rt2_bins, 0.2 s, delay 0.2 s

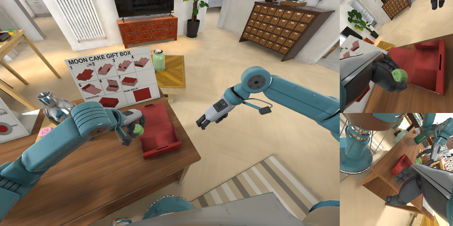R 411 -229 882, 15 -12 -98, -16 98 -14, 52, tips 16 14 124, 21 80 125, 4 81 125. L 447 77 865, -1 0 -100, -85 52 0, 43, tips 16 -16 125, 21 -73 125, 4 -76 125. Base. Camera 174 -13 1283, 63 -11 -77, -17 -99 0

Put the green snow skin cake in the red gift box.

0 128 128 128 128 128 128 116 128 128 128 128 128 128 128 128 128 125 95 116 129 129 130 179 128 128 128 128 128 128 128 128 128 128 128 128
